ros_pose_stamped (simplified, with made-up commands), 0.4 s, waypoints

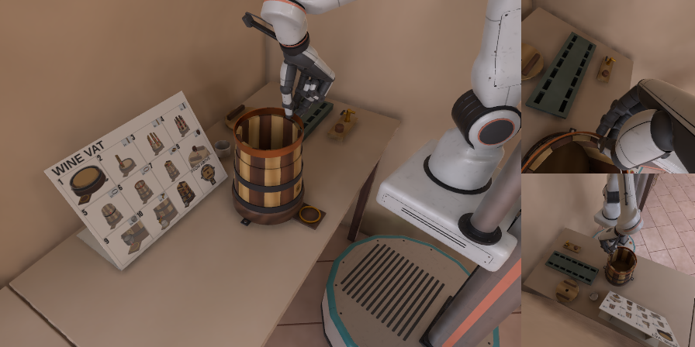R 438 262 1029, 0 24 -97, -1 -97 -24, 0, tips 22 59 174, 33 78 177, 9 78 176, -14 61 79, -32 59 72. Camera -69 865 1533, 53 -51 -68, -69 -72 0
pose: {position: {x: 0.4379, y: 0.2616, z: 1.0289}, orientation: {x: -0.992, y: 0.003, z: -0.001, w: 0.123}}
gripper: {position: 0.0000}
thumb: {thumb_x: 0.0217, thumb_y: 0.0591, thumb_z: 0.1743}
index: {index_x: 0.0334, index_y: 0.0776, index_z: 0.1766}
middle: {middle_x: 0.0085, middle_y: 0.0783, middle_z: 0.1760}
ring: {ring_x: -0.0144, ring_y: 0.0611, ring_z: 0.0794}
little: {little_x: -0.0317, little_y: 0.0593, little_z: 0.0721}

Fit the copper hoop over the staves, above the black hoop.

pose: {position: {x: 0.4383, y: 0.2610, z: 1.0245}, orientation: {x: -0.994, y: 0.003, z: -0.001, w: 0.113}}
thumb: {thumb_x: 0.0247, thumb_y: 0.0843, thumb_z: 0.1633}
index: {index_x: 0.0304, index_y: 0.0667, index_z: 0.1718}
middle: {middle_x: 0.0078, middle_y: 0.0644, middle_z: 0.1688}
ring: {ring_x: -0.0146, ring_y: 0.0615, ring_z: 0.0789}
little: {little_x: -0.0306, little_y: 0.0590, little_z: 0.0726}
